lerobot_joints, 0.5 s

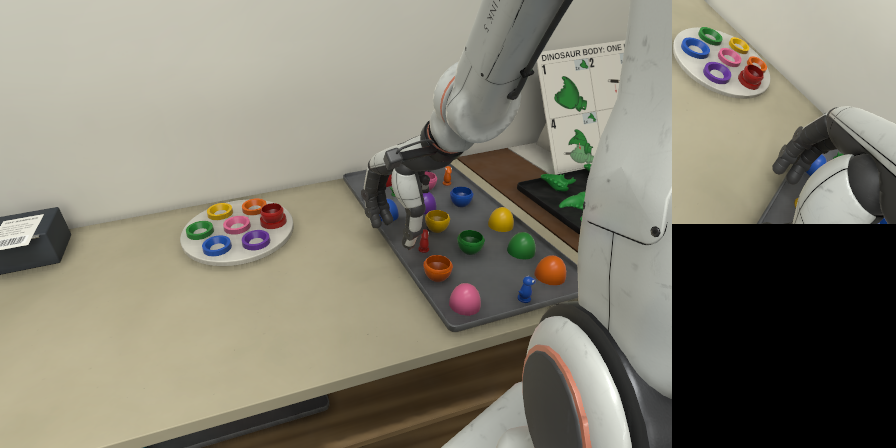R joints 36 11 130 70 20 -102, 518 -228 88, 1 0 -100, 99 -13 1, 59, tips 22 26 177, 34 107 178, 9 106 178, -14 57 94, -30 55 85. Torso joints 494. Base. Camera 42 215 521, 70 -47 -55, -59 -81 -6
{"j1.pos": 35.9, "j2.pos": 11.3, "j3.pos": 129.9, "j4.pos": 69.6, "j5.pos": 20.2, "j6.pos": -102.3, "grip.pos": 43, "thumb_x.pos": 21.7, "thumb_y.pos": 26.2, "thumb_z.pos": 176.8, "index_x.pos": 34.2, "index_y.pos": 106.7, "index_z.pos": 178.1, "middle_x.pos": 9.3, "middle_y.pos": 106.2, "middle_z.pos": 178.0, "ring_x.pos": -14.0, "ring_y.pos": 57.2, "ring_z.pos": 94.0, "little_x.pos": -30.0, "little_y.pos": 55.5, "little_z.pos": 84.8, "t1.pos": 493.5, "forward.pos": 0.0, "left.pos": 0.0, "turn_left.pos": 0.0}

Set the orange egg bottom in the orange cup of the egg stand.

{"j1.pos": 48.2, "j2.pos": 9.5, "j3.pos": 133.5, "j4.pos": 61.6, "j5.pos": 32.7, "j6.pos": -117.8, "grip.pos": 44, "thumb_x.pos": 21.7, "thumb_y.pos": 26.0, "thumb_z.pos": 176.7, "index_x.pos": 34.2, "index_y.pos": 106.7, "index_z.pos": 178.1, "middle_x.pos": 9.2, "middle_y.pos": 106.2, "middle_z.pos": 178.0, "ring_x.pos": -14.1, "ring_y.pos": 57.4, "ring_z.pos": 93.4, "little_x.pos": -30.4, "little_y.pos": 55.3, "little_z.pos": 85.0, "t1.pos": 493.6, "forward.pos": 0.0, "left.pos": 0.1, "turn_left.pos": 0.0}
